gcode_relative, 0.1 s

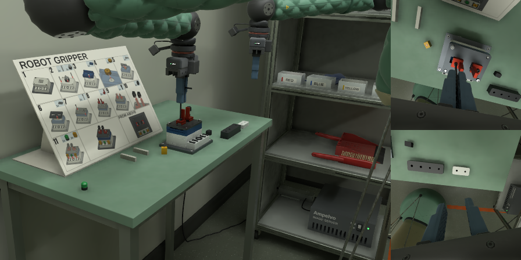R 666 -54 990, 0 0 -100, 68 -73 0, 30. L 658 248 946, 0 0 -100, 46 -89 0, 3. Base. Camera -242 906 1224, 74 -59 -32, -61 -79 4

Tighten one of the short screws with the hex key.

T2 G91 G1 X0.0 Y0.0 Z0.0 A0.0 B0.0 C0.0 S0.0
